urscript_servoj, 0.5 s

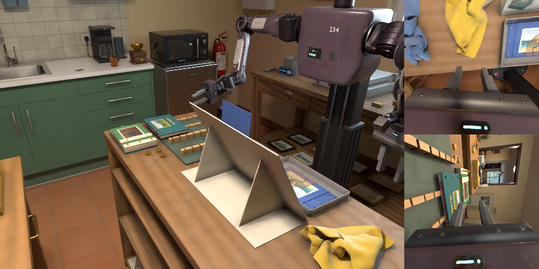R joints 81 95 -147 113 55 -5 -20, 449 -424 135, 98 6 -19, 19 3 98, 30. L joints 124 70 -129 90 -84 11 92, 461 456 198, 0 0 -100, -26 -97 0, 40. Torso joints 831. Base. Camera 1204 708 603, -52 -74 -43, -82 57 0
servoj([1.4057, 1.6561, -2.5610, 1.9649, 0.9526, -0.0832, -0.3543]) # right
rq_move(185) # right
servoj([2.1665, 1.2214, -2.2432, 1.5732, -1.4613, 0.1957, 1.6020]) # left
rq_move(162) # left
set_torso([0.831])
set_base([0.000, 0.000, 0.0000])

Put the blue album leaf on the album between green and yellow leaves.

servoj([1.0225, 1.4286, -2.4913, 1.8666, 1.4505, -0.1527, -0.3625]) # right
servoj([2.1690, 1.2242, -2.2428, 1.5759, -1.4638, 0.1947, 1.6021]) # left
